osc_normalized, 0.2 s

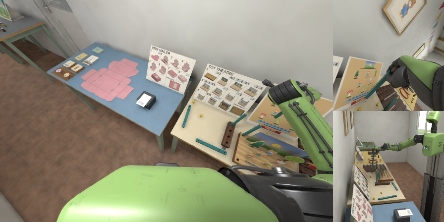R 425 -566 1189, 6 -45 -89, 23 -86 45, 14, tips 20 62 114, 22 83 126, 4 98 125, -9 33 67. Base. Camera 118 2 1607, 51 2 -86, 3 -100 0

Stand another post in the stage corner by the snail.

[0.000, 0.000, 0.000, 0.000, 0.000, 0.000, 1.00, 0.000, 0.000, 0.000, 0.000, 0.000, 0.000, 0.000, 0.000, 0.000, 0.000, 0.000, 0.000, 0.000, 0.000, -0.039]
